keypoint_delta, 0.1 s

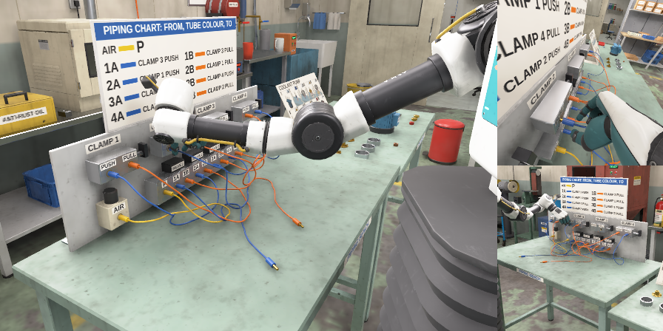R -178 348 951, -37 89 27, 58 0 81, 9, tips 15 30 124, 15 64 126, 7 43 74, -10 40 66, -21 39 60. Base. Camera 528, 0 38 92, 100 -1 0

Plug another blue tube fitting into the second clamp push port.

R500500500497500497503500504t500500500i499499500m500500500r500500499l500500500 B500500500
